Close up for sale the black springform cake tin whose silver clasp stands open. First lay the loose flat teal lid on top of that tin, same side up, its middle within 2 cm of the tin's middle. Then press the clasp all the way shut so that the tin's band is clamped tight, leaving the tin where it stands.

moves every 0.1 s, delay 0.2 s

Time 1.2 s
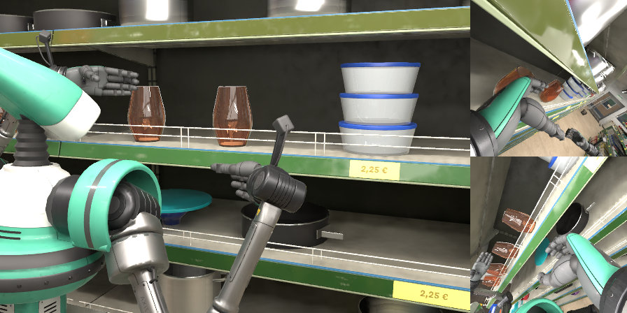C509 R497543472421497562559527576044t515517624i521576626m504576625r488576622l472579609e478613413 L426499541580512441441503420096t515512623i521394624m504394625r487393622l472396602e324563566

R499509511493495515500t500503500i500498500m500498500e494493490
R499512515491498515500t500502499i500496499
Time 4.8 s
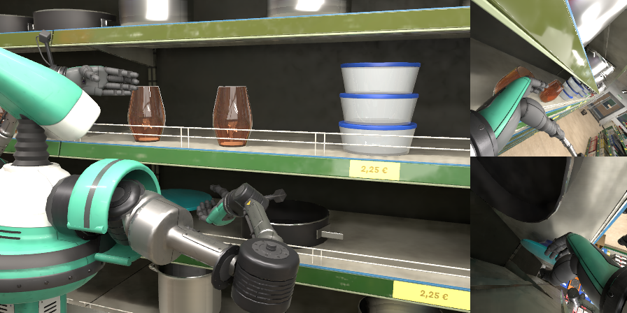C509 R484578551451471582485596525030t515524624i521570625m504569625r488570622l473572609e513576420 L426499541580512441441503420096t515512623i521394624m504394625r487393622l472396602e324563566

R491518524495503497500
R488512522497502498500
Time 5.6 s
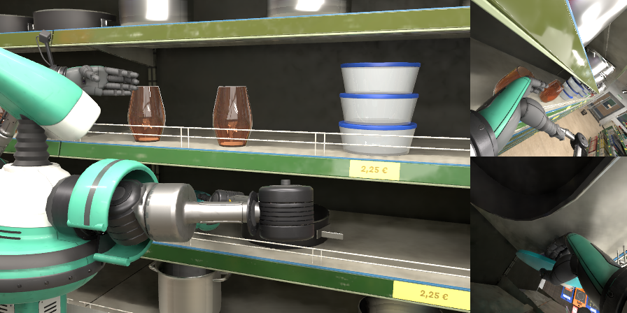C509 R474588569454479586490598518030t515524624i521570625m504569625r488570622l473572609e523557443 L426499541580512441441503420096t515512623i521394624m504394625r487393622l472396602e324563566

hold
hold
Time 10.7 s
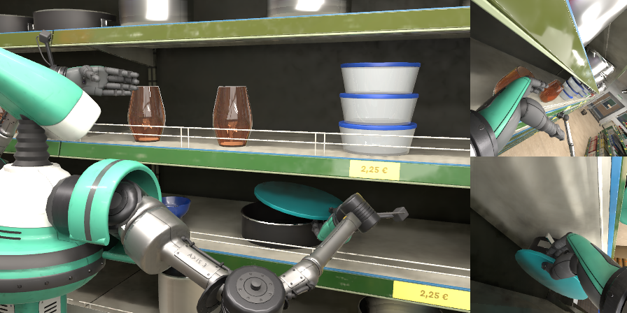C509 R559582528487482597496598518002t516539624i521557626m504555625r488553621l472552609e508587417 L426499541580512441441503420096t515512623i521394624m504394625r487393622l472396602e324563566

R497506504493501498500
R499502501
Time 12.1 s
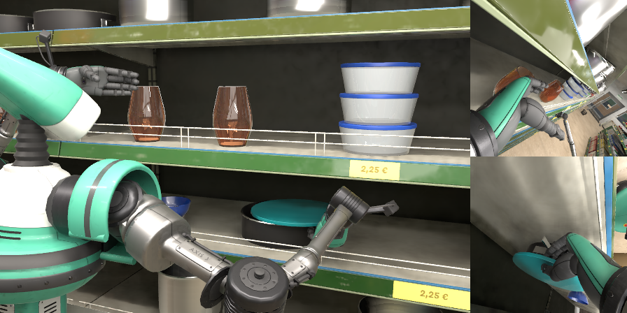C509 R557587530489495599500600505010t516535624i521560626m504558626r487557622l472556609e509583417 L426499541580512441441503420096t515512623i521394624m504394625r487393622l472396602e324563566

Rt499496500i500502500l500507500
hold
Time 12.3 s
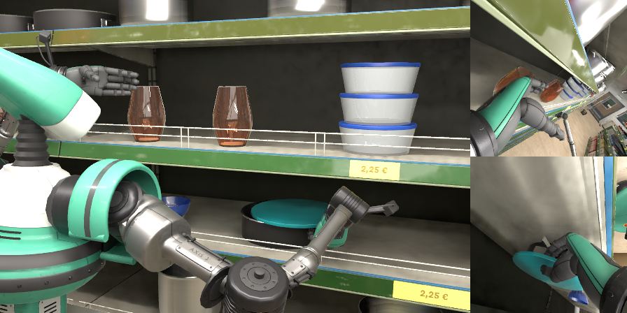C509 R557587530489495599500600505020t516530624i521565626m504564626r487564621l472563609e509583417 L426499541580512441441503420096t515512623i521394624m504394625r487393622l472396602e324563566

Rl500501500
R506500497t500501500
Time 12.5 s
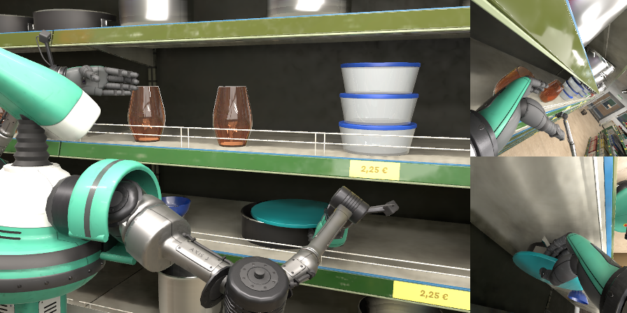C509 R557587530489495599500600505027t515525624i521568626m504567626r487568622l472570609e509583417 L426499541580512441441503420096t515512623i521394624m504394625r487393622l472396602e324563566

R518500491
R529500486
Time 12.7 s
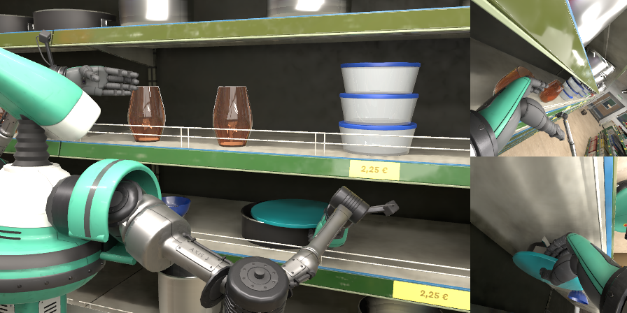C509 R557587530489495599500600505027t515526624i521567626m504567626r487568622l472570609e509583417 L426499541580512441441503420096t515512623i521394624m504394625r487393622l472396602e324563566

R534500484
R530495490502502500500e507491506
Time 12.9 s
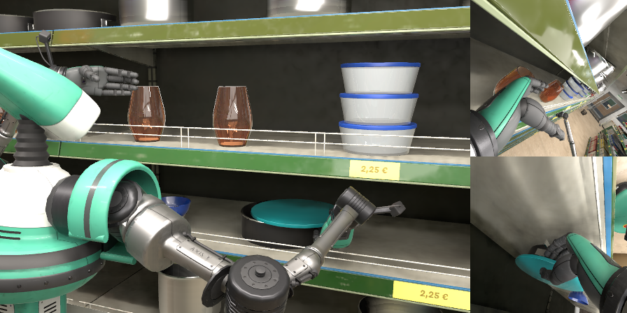C509 R562587528489495599500600505026t515526624i521567626m504567626r487568622l472570609e510583418 L426499541580512441441503420096t515512623i521394624m504394625r487393622l472396602e324563566

R522487499506506500500
R510484507506507500500
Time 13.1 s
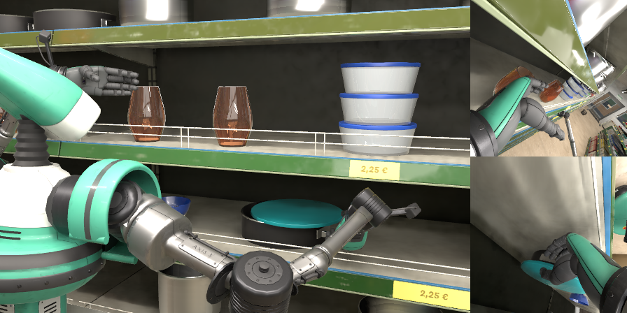C509 R569587525489495599499600505026t515526624i521567626m504567626r487568622l472570609e511582420 L426499540580512441441503420096t515512623i521394624m504394625r487393622l472396602e324563566

R498490510504505500500
R490496511
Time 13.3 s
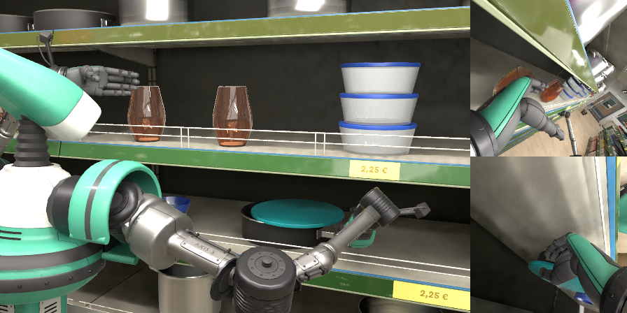C509 R573583526494490599500599510026t515526624i521567626m504567626r487568622l472570609e512580421 L426499541580512441441503420096t515512623i521394624m504394625r487393622l472396602e324563566

R488500511
R487500512
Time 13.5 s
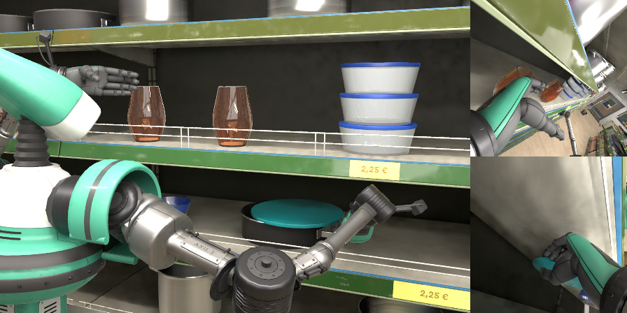C509 R572582528496488599500599512026t515526624i521567626m504567626r487568622l472570609e512580421 L426499541580512441441503420096t515512623i521394624m504394625r487393622l472396602e324563566

R487500512
R488500511
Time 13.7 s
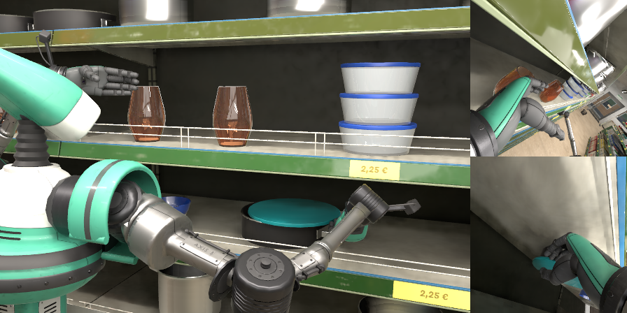C509 R570582530496488599500599512026t515526624i521567626m504567626r487568622l472570609e512581420 L426499540580512441441503420096t515512623i521394624m504394625r487393622l472396602e324563566

R490500510
R492500507
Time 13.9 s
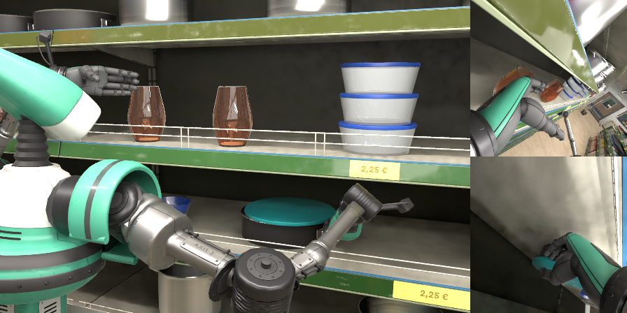C509 R567582532496488599500599512026t515526624i521567626m504567626r487568622l472570609e512581420 L426499541580512441441503420096t515512623i521394624m504394625r487393622l472396602e324563566

hold
hold
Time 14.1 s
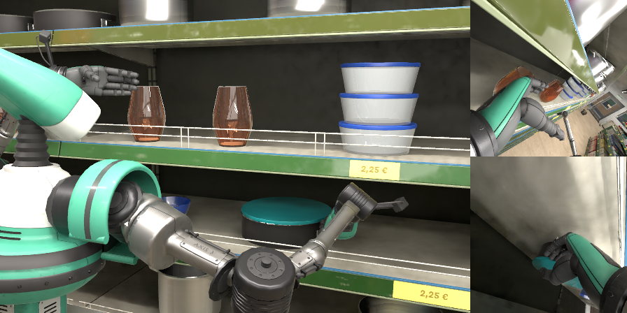C509 R565582534496488599500599512026t515526624i521567626m504567626r487568622l472570609e512581420 L426499540580512441441503420096t515512623i521394624m504394625r487393622l472396602e324563566

Rm500500499
hold
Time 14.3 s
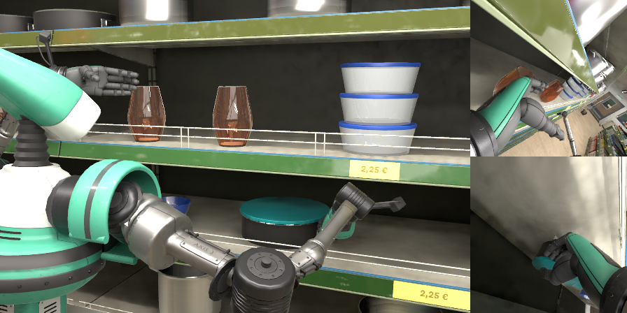C509 R564582535496488599500599512026t515526624i521567626m504567625r487568622l472570609e512581420 L426499541580512441441503420096t515512623i521394624m504394625r487393622l472396602e324563566

R501499499
R505497489501501501500
R508494479503502502500
R502492474504503503500
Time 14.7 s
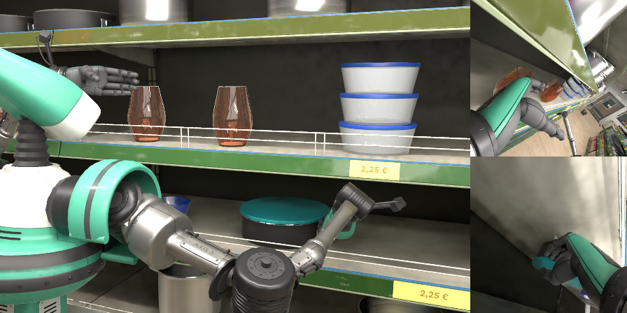C509 R565582534496488599500599512026t515526624i521567626m504567625r487568622l472570609e512581420 L426499541580512441441503420096t515512623i521394624m504394625r487393622l472396602e324563566

R492492475504504503500
R485494480504504503500
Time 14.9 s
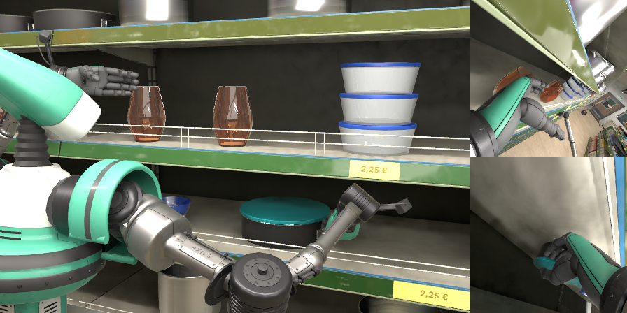C509 R567580529498486599498599514026t515526624i521567626m504567625r487568622l472570609e511583419 L426499541580512441441503420096t515512623i521394624m504394625r487393622l472396602e324563566

R485496486504503502500
R490498493
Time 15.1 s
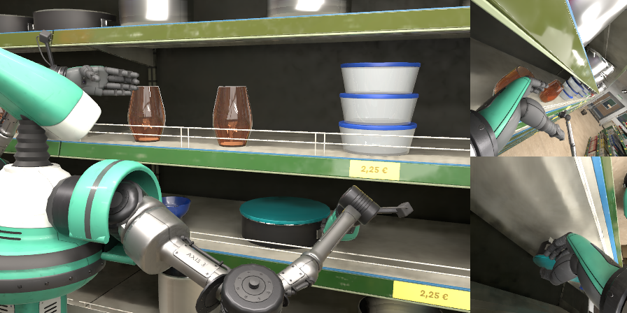C509 R565579524502483599496598517026t515526624i521567626m504567625r487568622l472570609e507586416 L426499540580512441441503420096t515512623i521394624m504394625r487393622l472396602e324563566

hold
hold
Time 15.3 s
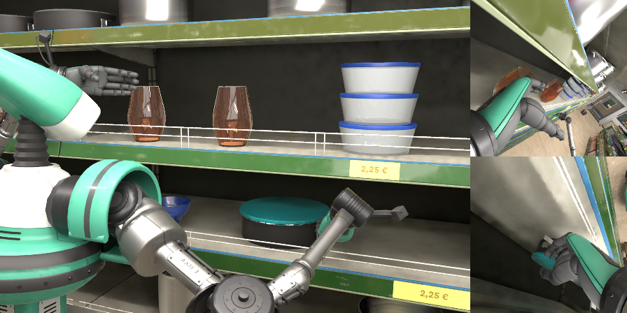C509 R562578522504480598495598520026t515526624i521567626m504567625r487568622l472570609e504589413 L426499540580512441441503420096t515512623i521394624m504394625r487393622l472396602e324563566

hold
hold
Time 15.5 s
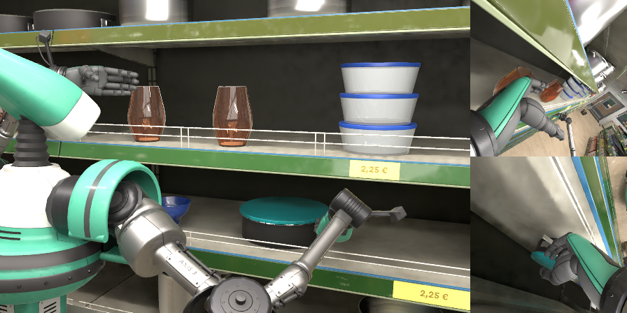C509 R561578521504480598495598520026t515526624i521567626m504567625r487568622l472570609e503590413 L426499541580512441441503420096t515512623i521394624m504394625r487393622l472396602e324563566

Rt504502500i500504500m500501501
Rt528515497i502525500m500512503r500505501l500501500
Rt547534485i503548492m500543503r498526502l497509500
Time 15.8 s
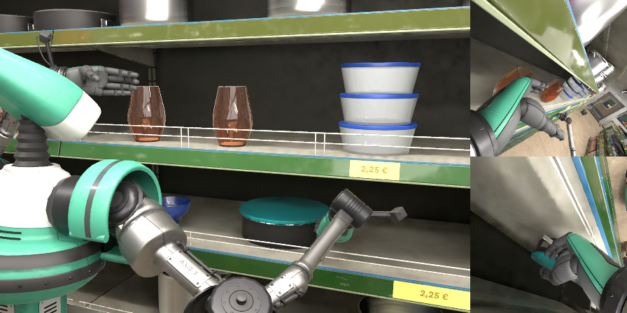C509 R562578521504480598495598520026t515526624i521567626m504567625r487568622l472570609e503590413 L426499541580512441441503420096t515512623i521394624m504394625r487393622l472396602e324563566

Rt547551469i505565475m500571488r496554493l492526495
Rt521559457m500568477r496565478l489542485
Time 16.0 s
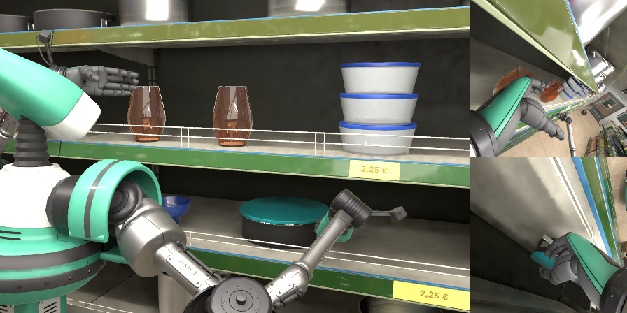C509 R561578521504480598495598520028t522529624i521574626m504570626r487569622l472570609e503590413 L426499540580512441441503420096t515512623i521394624m504394625r487393622l472396602e324563566

Rt494549462m501540478r497546478l491540479
Rt489528477i501509491m501515488l496526482
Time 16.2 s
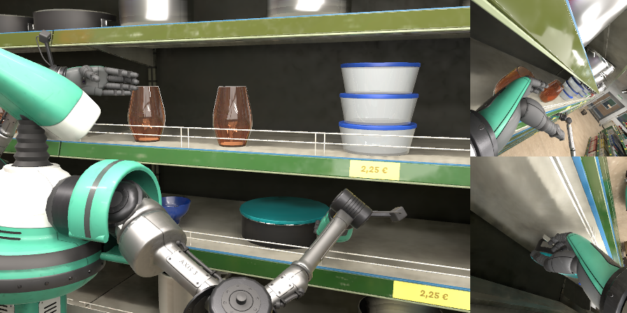C509 R562578521504480598495598520041t561555612i524614619m504609629r485594624l469580609e503590413 L426499541580512441441503420096t515512623i521394624m504394625r487393622l472396602e324563566

Rt493508494i501503498m500502498
Rt498496506i501495505m500477514r501491507l500501498
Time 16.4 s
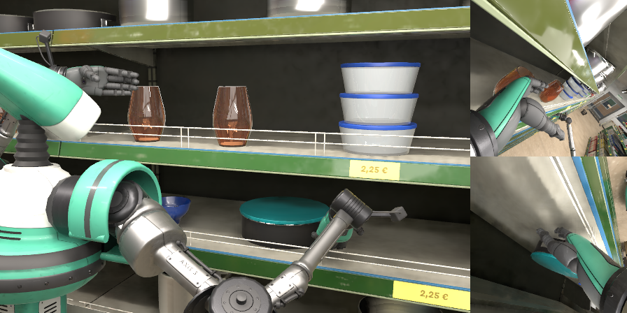C509 R562578521504480598495598520035t567592583i526637603m504646610r483635607l462611597e503590413 L426499541580512441441503420096t515512623i521394624m504394625r487393622l472396602e324563566

Rt493488514i502483514m500421513r503446519l502477514
Rt484483516i503480516m501396475r506405493l511434510
